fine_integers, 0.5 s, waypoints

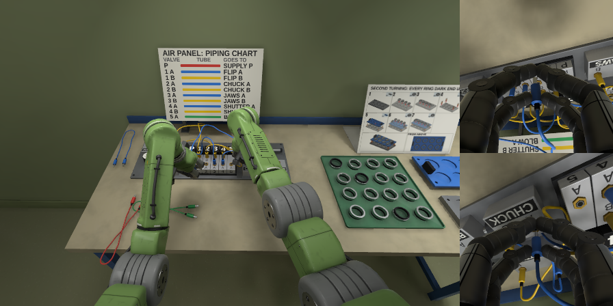R 719 -64 89, 29 -10 -95, 41 91 3, 0, tips 19 -6 146, 18 6 146, -18 12 147, -18 -12 147. L 610 132 147, 37 -13 -92, 34 94 0, 0, tips 18 6 146, 18 -6 146, -18 -12 146, -18 13 146. Base. Head 0 46. Camera 116 1 741, 70 0 -72, 0 -100 0
71879,-6396,8894,5947,27684,-543,0,1860,-623,14597,1842,645,14569,-1842,1211,14675,-1842,-1205,14689,60997,13169,14698,4775,27050,-975,0,1830,600,14582,1842,-646,14585,-1842,-1152,14647,-1842,1280,14648,0,0,0,5,7979

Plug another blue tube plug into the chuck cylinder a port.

71498,-6288,8549,5946,27680,-546,0,1861,-363,14480,1842,188,14320,-1842,433,14357,-1842,-427,14363,60986,13167,14712,4774,27047,-969,51,1830,256,14423,1842,-188,14398,-1842,-445,14402,-1842,540,14365,-1,0,-3,5,7986
